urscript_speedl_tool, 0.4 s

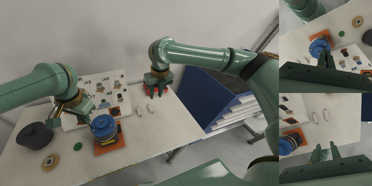R 75 369 342, 0 100 0, 96 0 29, 30. L -209 380 218, 0 100 0, -95 0 30, 4. Base. Camera 629, 0 72 69, 100 0 0

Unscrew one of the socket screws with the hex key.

speedl(in_tool([0.000, 0.000, 0.000, 0.00, 0.00, 0.00]), a=5) # right
rq_move(184) # right
speedl(in_tool([0.000, 0.000, 0.025, 0.01, -0.01, 0.81]), a=5) # left
rq_move(255) # left
set_base([0.000, 0.000, 0.000])
